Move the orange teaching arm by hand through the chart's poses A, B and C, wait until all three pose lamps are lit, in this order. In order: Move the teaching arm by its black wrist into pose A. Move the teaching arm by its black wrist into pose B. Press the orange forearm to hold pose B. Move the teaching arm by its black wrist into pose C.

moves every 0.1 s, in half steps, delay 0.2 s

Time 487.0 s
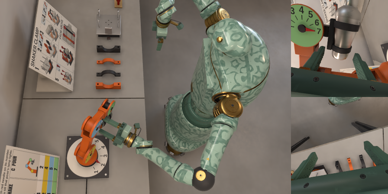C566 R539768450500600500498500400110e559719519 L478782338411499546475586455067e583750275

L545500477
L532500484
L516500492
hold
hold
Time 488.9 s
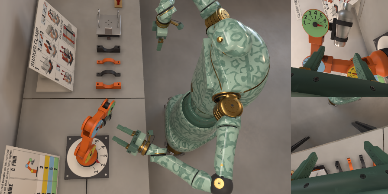C566 R540768450500600500498500400110e559719519 L491782331411499546475586455067e595750272

done
